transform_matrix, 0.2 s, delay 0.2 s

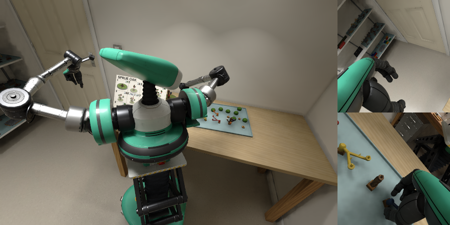R 366 -329 32, 0 0 -100, -98 21 0, 15, tips 15 26 124, 15 68 125, 6 44 74, -10 40 66, -21 39 59. L 475 368 331, 0 0 -100, -85 -53 0, 45, tips 15 -16 124, 24 -76 125, 6 -77 125, -10 -40 66, -21 -39 59. Base. Camera -513 91 835, 74 -23 -63, -28 -96 3
right matrix: -0.208 -0.978 0.004 0.366 -0.978 0.208 -0.001 -0.329 0.000 -0.004 -1.000 0.032; gripper: 0.015; thumb: 0.015 0.026 0.124; index: 0.015 0.068 0.125; middle: 0.006 0.044 0.074; ring: -0.010 0.040 0.066; little: -0.021 0.039 0.059
left matrix: 0.530 -0.848 -0.001 0.475 -0.848 -0.530 0.005 0.368 -0.005 -0.002 -1.000 0.331; gripper: 0.045; thumb: 0.015 -0.016 0.124; index: 0.024 -0.076 0.125; middle: 0.006 -0.077 0.125; ring: -0.010 -0.040 0.066; little: -0.021 -0.039 0.059
base: 0.000 0.000 0.000

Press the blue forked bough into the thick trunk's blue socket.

right gripper: 0.003; thumb: 0.015 0.034 0.124; index: 0.015 0.059 0.125; middle: 0.006 0.044 0.075; ring: -0.010 0.040 0.065
left gripper: 0.046
